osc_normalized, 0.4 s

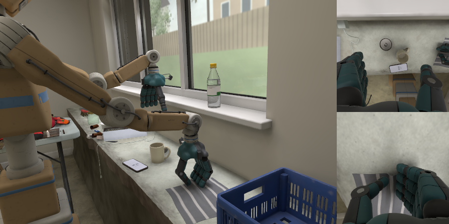R 628 -226 27, 0 0 -100, 99 -15 0, 20, tips 0 -26 180, 43 20 183, 14 20 183, -14 20 183, -43 20 183. L 659 157 304, 0 0 -100, 0 -100 0, 156, tips 0 97 180, 43 -93 183, 14 -93 183, -14 -93 183, -43 -93 183. Camera 101 -1009 547, 47 86 -22, 87 -49 -6

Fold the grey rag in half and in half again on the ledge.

[0.000, 0.000, 0.000, 0.000, 0.000, 0.000, 0.89, 0.000, 0.023, -0.003, 0.000, -0.028, -0.001, 0.000, -0.028, -0.001, 0.000, -0.028, -0.001, 0.000, -0.028, -0.001, 0.000, 0.000, 0.000, 0.000, 0.000, 0.000, -1.00, 0.000, 0.000, 0.000, 0.000, 0.000, 0.000, 0.000, 0.000, 0.000, 0.000, 0.000, 0.000, 0.000, 0.000, 0.000]
